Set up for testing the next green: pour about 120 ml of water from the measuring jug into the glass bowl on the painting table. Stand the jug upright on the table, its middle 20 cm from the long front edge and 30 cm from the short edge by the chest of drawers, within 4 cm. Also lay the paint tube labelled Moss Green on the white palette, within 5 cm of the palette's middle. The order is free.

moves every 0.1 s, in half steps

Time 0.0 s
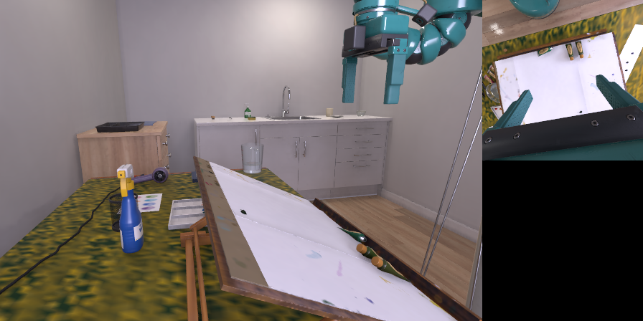C513 R556501381500600500521500402110e579439431

R502498499500500500460
R498502490499496503460
R494508476498490505460
R486516454496482511500
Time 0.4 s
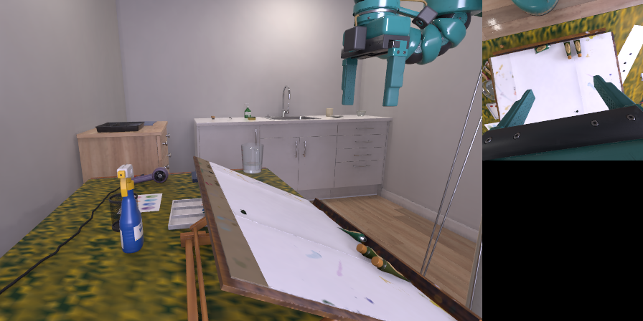C513 R555502379499600499524500403102e579439429

R478524431492474517460
R474530417491470519460
R474530411489468520464
R474526417490466522500
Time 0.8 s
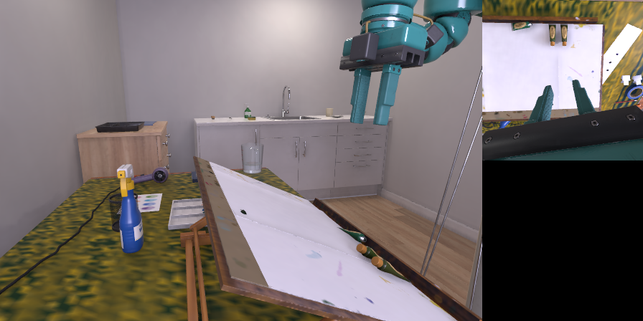C513 R549509361487599492546498411034e582439417

R478520426489466525500
R481518436489466525500
R481516436488466523500
R484516439491466524500
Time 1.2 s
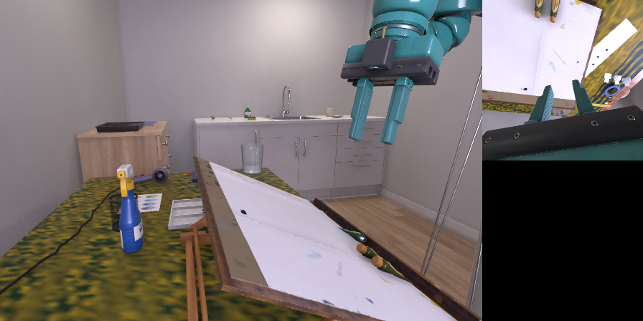C513 R544514347476595481567502425034e584443410

R491518449493468525500
R494516466496470526500
R499514478499470527500
R505512487500470529500
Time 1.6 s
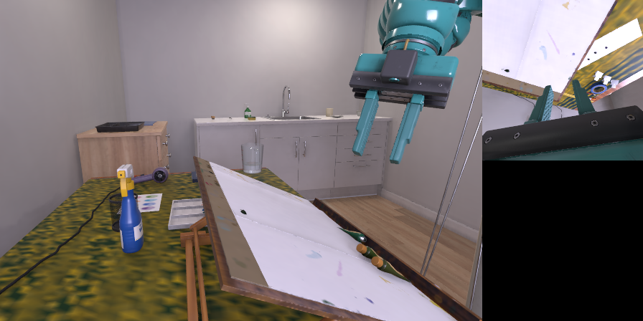C513 R543517341466590474579513440034e589446407

R507510490500470529500
R506508493499476522500
R505504496499486513500
R502502499501492506500
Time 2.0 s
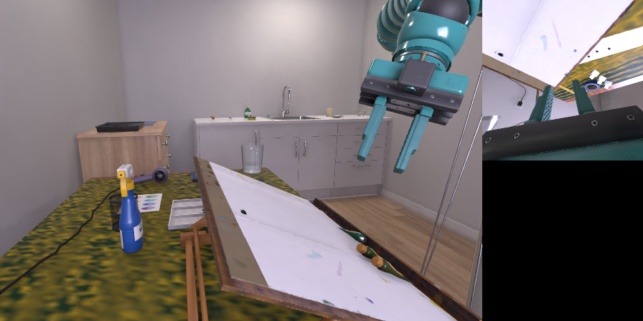C513 R544519339457584467585526455034e593447409

R502502499501494506500
R504502498501494506500
R505502498501494506500
R505500496501494506500
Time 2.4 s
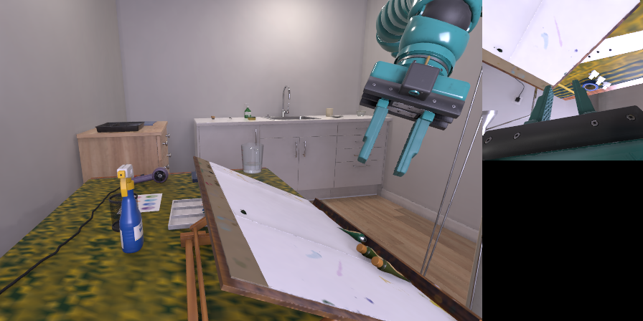C513 R544520339455582466586530458034e594448409

R510498487499492507500
R508496488498492505500
R501502502501494506500
R499510512506494508500
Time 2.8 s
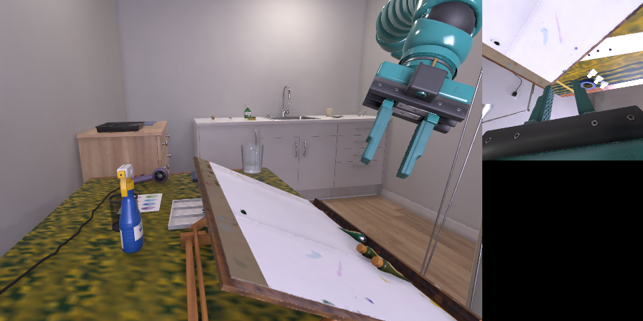C513 R544520338452580463586535463034e595449410

R504514514510488513500
R507514512513484518500e515502485
R510516517514482522500e520508480
R517520519516480526500e527510477
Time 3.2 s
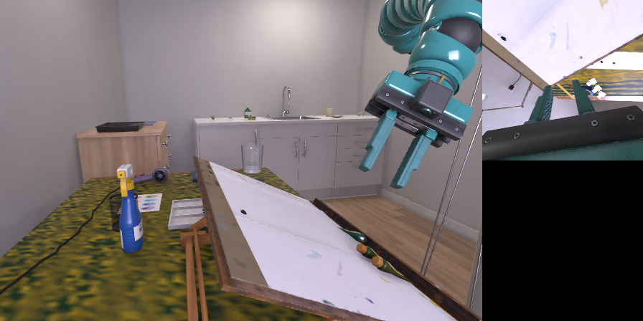C513 R545524340447578467585548478034e598448407

R518520525518480527500e533508475
R519526529521480528500e538508472
R520524526522480525500e541508473
R519528524525480522500e540512476
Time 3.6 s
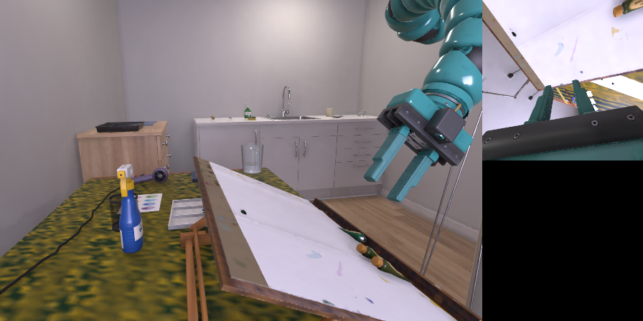C513 R548530345437573472576565499034e606447402

R514530522529482520500e536526478
R511528519529484522500e531536482
R512526517529484522500e531538482
R514526516531486521500e529538483
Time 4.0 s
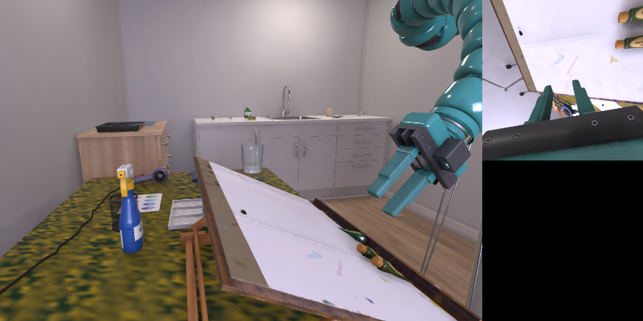C513 R550537349430568479564573524034e613453398

R514526516530486519500e528540485
R514528518530484519500e531540486
R514526518530484519500e531536486
R515526515530484519500e526540489
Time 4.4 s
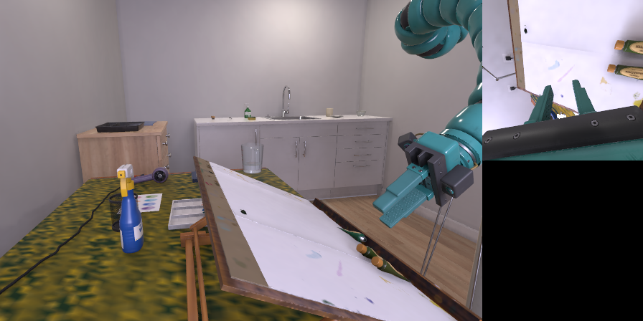C513 R553543352423562484549573547034e620461395

R516526517530484519500
R517526523530484519500
R518522527530484519500
R523520527530484518500
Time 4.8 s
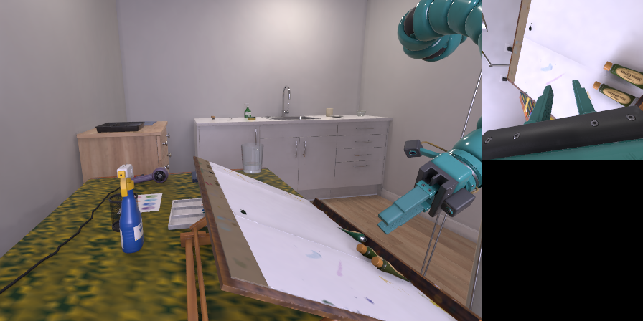C513 R556548356417555487535567566034e625468394

R526518528530482518500
R525518533531482517500e528530499
R527518536531482517500e522534501
R531516536529482516500e520536506
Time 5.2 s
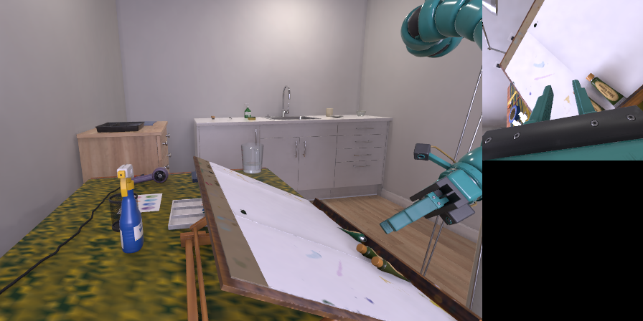C513 R562552363412546488515551585034e631473395

R533512536529480516500e521536508
R536512537529478516500e522540510
R535510539529478516500e521540513
R534508537526478515500e518538516
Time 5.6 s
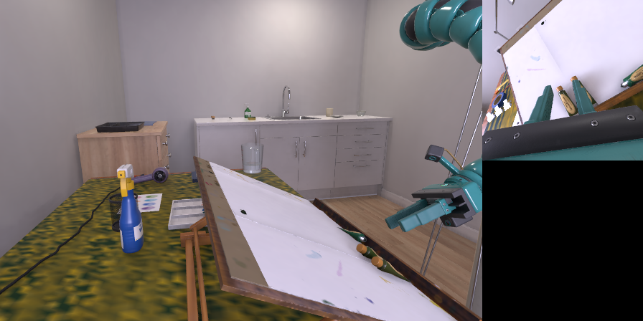C513 R569555371409538485497532595034e633478400

R525508533520482511500e511532515
R515506524514488507500e507526510
R506502513507492501500e505516502
Re505510498
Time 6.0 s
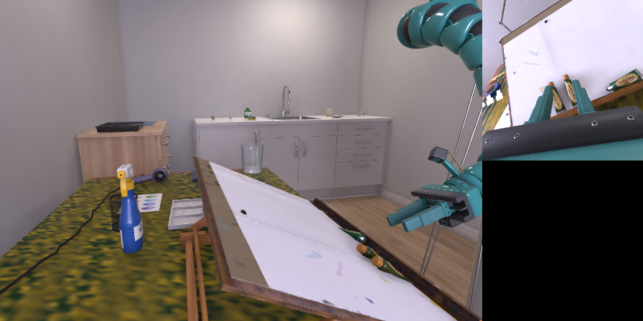C513 R572556375408535482489522597034e633481404

Re506508493
R503498501500498500500e509508491
Re509508491
Re509508491
Re509508491
Re505506496
Re505506496
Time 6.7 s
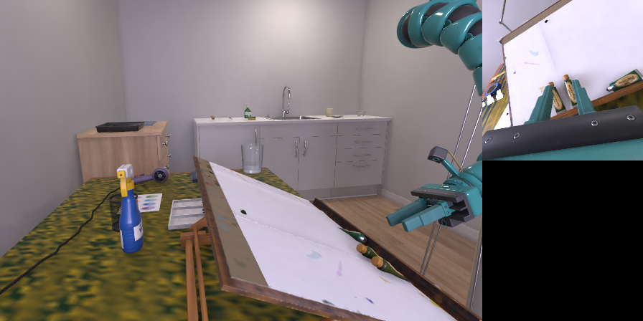C513 R572556375408535482489522597034e632481405

R500500500500500500500
R495506498507496501500
R488512499514492502500e481514506
R481522497524490505500e475522502
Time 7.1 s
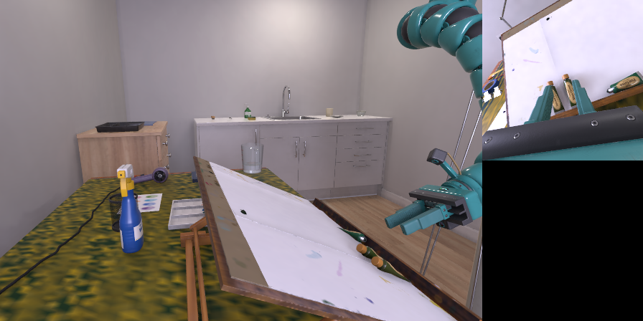C513 R571557374408535481487519597034e631483405

R471528498529488507500e472530495
R467536495522490506500e466540506
R465538496512494503500e460548522
R467530495e462544528
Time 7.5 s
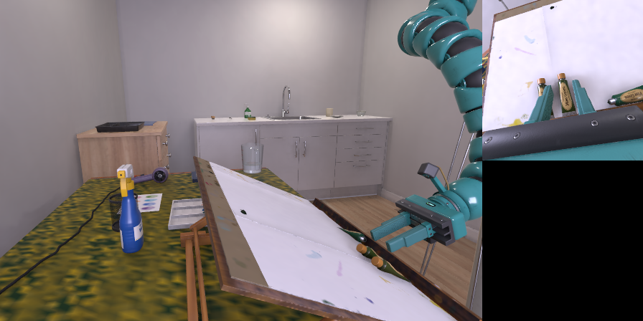C513 R564565374408535481480501598034e624492407

R469520494e467534525
R478514494e478526520
R487508495e487518515
R493504499500500500500e493508510
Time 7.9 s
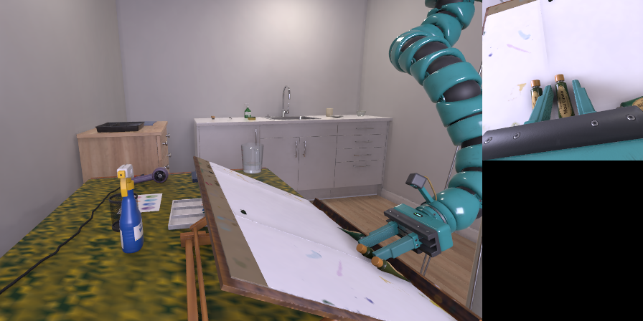C513 R558569373408535481479500598034e619498411

hold
hold
R500498500
R502500499500500500496
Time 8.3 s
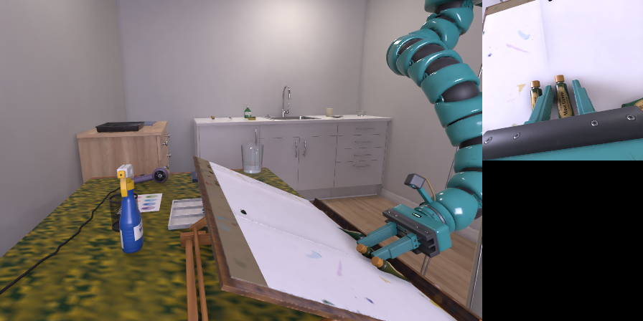C513 R558569373408535481480500598034e619498412

hold
hold
hold
R502498499500500500496
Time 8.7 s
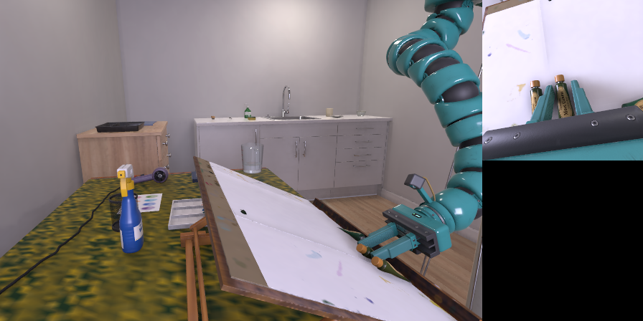C513 R558569372409536481479500598030e619498412

hold
R500498500500500500496
hold
R503500501500500500496
R503500501
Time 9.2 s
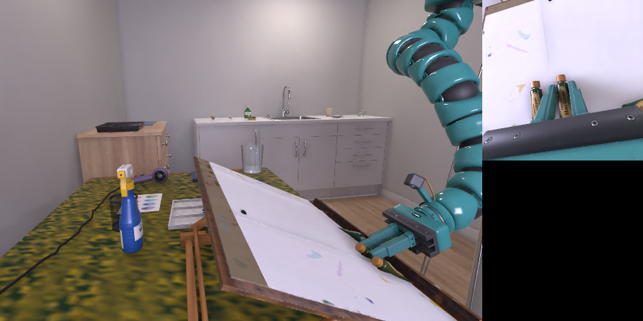C513 R558569372409536481479500598021e619498412

R502496499501500502496
R502488499500500504500
R502476499499500507500
R497458499498500510500e514476483
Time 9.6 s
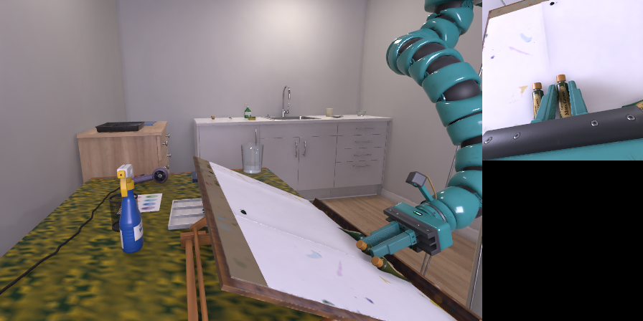C513 R558567372408533480479500598021e619497411

R495446498498500514500e524466470
R499452498498500514500e524472470
R501464497496502511500e519484479
R504482498498502505500
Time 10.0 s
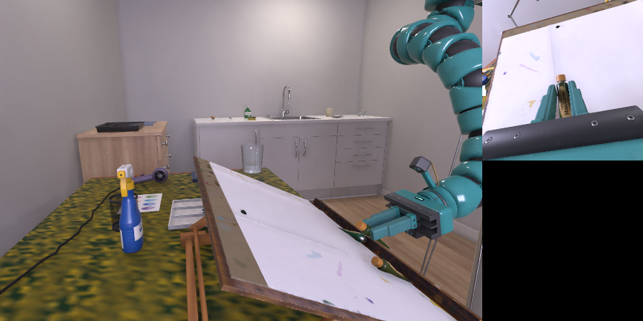C513 R557558372405525480479500598021e623491406

hold
hold
hold
hold
hold
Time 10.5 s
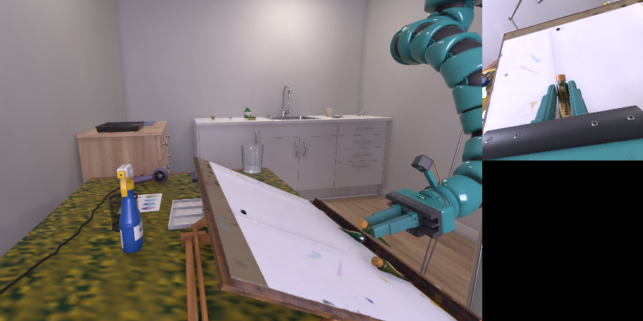C513 R557557372405524480479500598021e624491406

R492490508503504503500
R482480513506510504500
R463462521511518506500
R449450527516524506500
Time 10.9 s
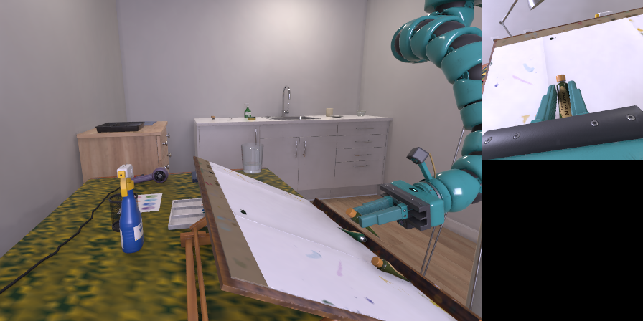C513 R551552375403522490489493599021e623488404

R440446533518528507500
R437448536519530504500
R436450537519532498500e453470483
R433454536516532493500e443470495
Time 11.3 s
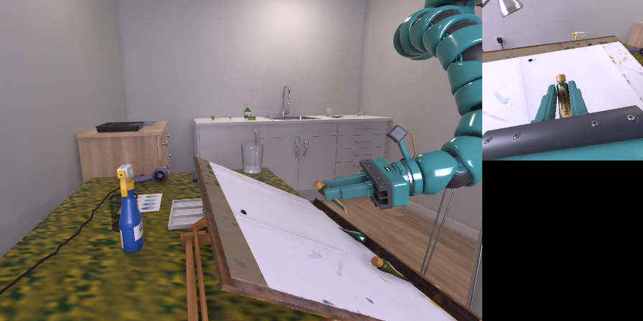C513 R537541383404521516511479597021e616481399

R434466538514528487500e439470501
R439474536511524480500e440470507
R444480536508522474500e440462507
R442482537505520472500e437452502
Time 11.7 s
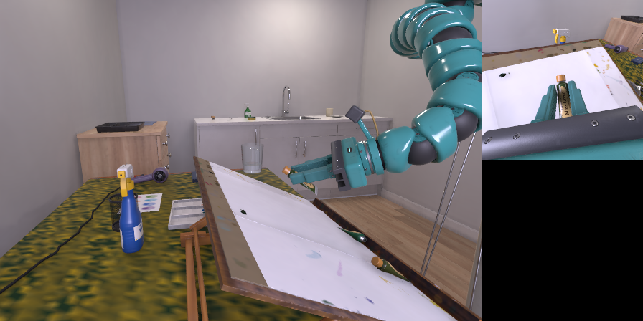C513 R524536391413534535525469592021e603475400

R438482543501516469500e434440503
R435484551499514468500e426438515
R426476555495512469500e419446534
R423476554493510475500e419456545
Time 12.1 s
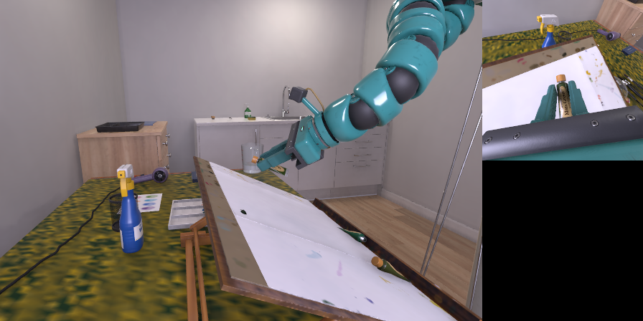C513 R511532400425551542527465590021e587463404

R420476557493504484500
R420468557490500491500e433460551
R422470561489500494500e438470562
R421474563489500494500e439476564
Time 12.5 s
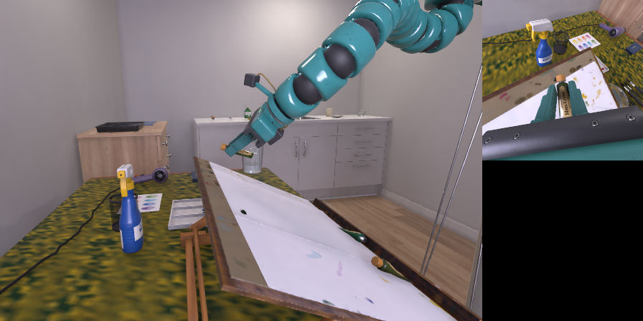C513 R491527414432561539525469592021e573455415

R420474566488498499500
R418470567489496500500
R422472570488494503500
R422474572486494504500
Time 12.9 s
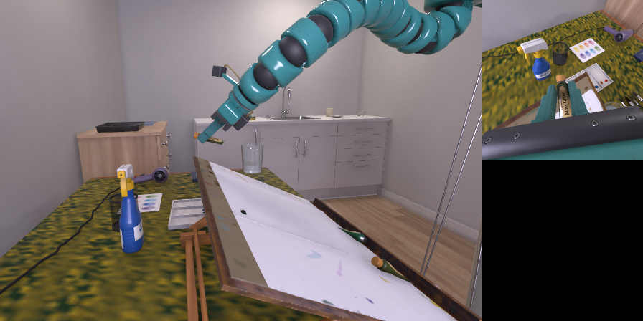C513 R476522427431564534523476594021e561450428

R425476573486492504500
R425482573489492505500
R432492574489490505500
R441502579490488502500
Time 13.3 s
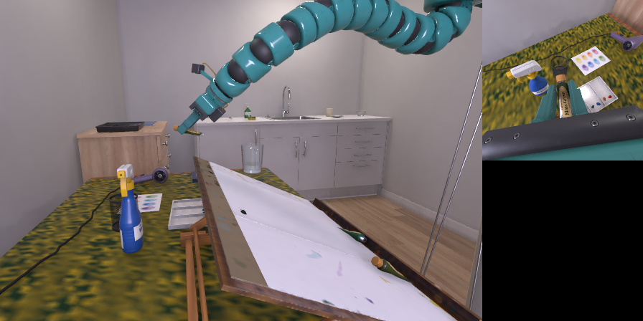C513 R458519445428565523518485597021e551448444

R450510584490486502500
R461522585491484500500
R480538583492482497500
R494552581494480496500
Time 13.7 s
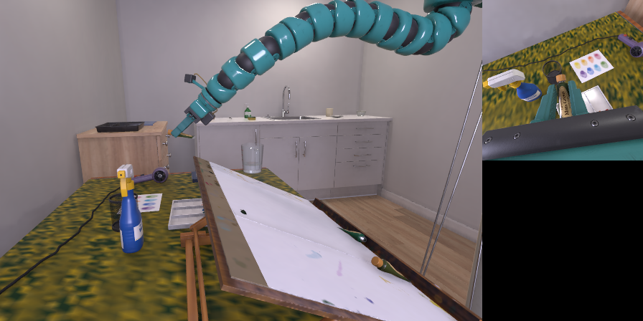C513 R450525463427567510506491599021e545451462

R510562577498480495500
R519564568499482494500
R519552548499486494500
R513536529500490496500
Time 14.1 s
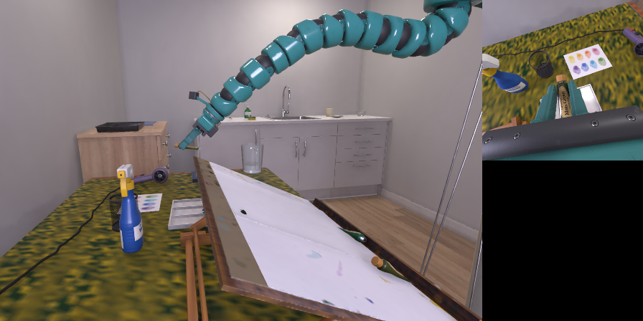C513 R452537476429570502495492600021e543457478

R509518511499494498500
hold
R505498498
hold
hold
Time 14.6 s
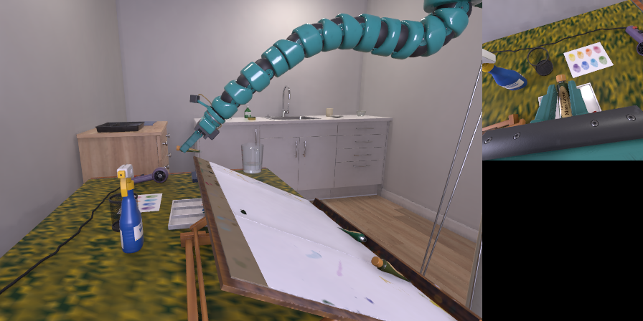C513 R453539477429571501493492599021e543460481

R504504498
R504512498e499522503
R504524498e501532502
R504534498e498542501
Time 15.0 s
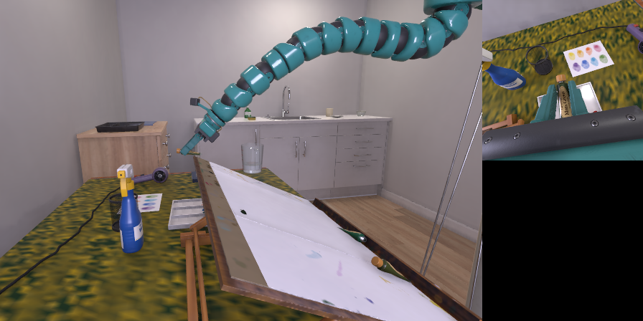C513 R453541477429571501493492599021e543463481

R504542498e503550503
R504548498e501558502
R504550498e501560502
R504546498e503556503
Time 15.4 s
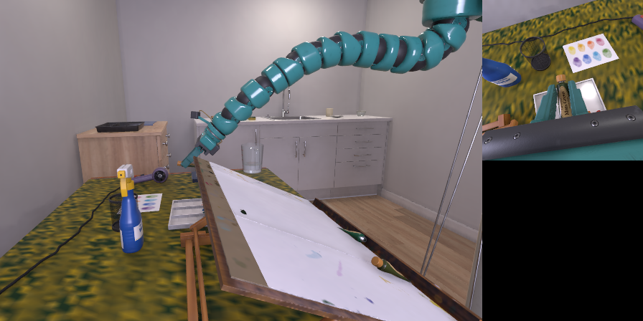C513 R453553477429571501493492599021e543474481

R505542496e501552502
R504540498e501548502
R504540498e501548502
R504544498e501554502
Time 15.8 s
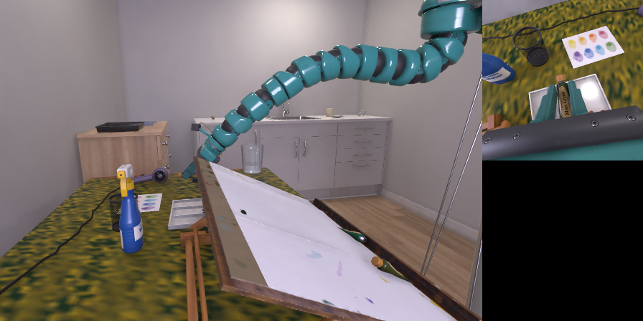C513 R453562477429571500493492599021e544483481

R504538498e501548502
R504530498e501538502
R504532498e501540502
R504542498e501550502
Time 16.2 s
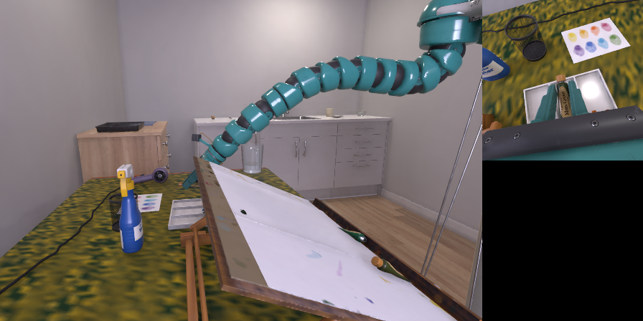C513 R453569477429571500493492599021e544492481

R504542498e501550502
R504542498e501550502
R504542498e500550500
R504542498e501550502
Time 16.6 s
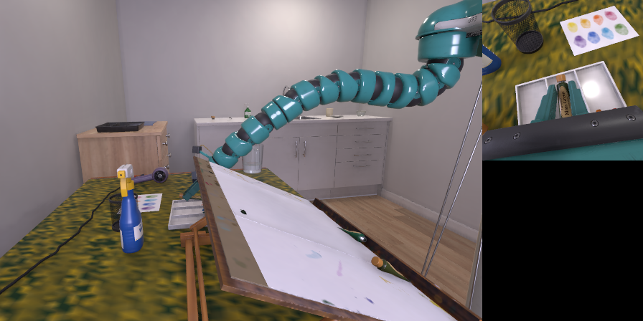C513 R453580477429571500493492599021e543501481

R504542498e501550502
R504540498e501548502
R504532498e501540502
R504522498e501530502
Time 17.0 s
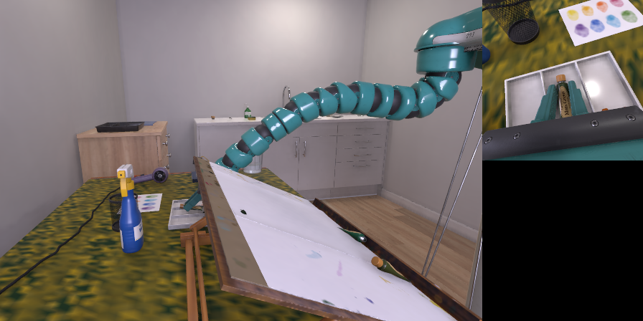C513 R453589477429571501493492599021e544510481

R504510498e499520503
R504502498e498510501
hold
hold
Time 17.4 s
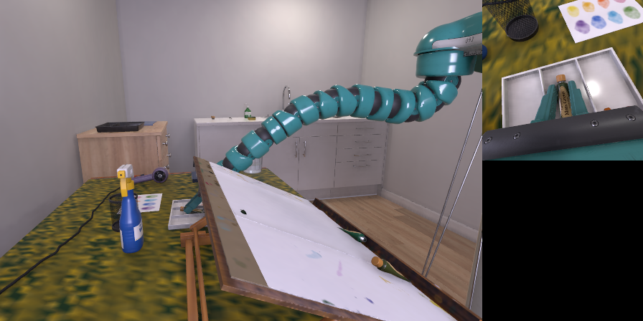C513 R453591477429571500493492599021e543512481

hold
hold
R502498499500500500517
hold
hold
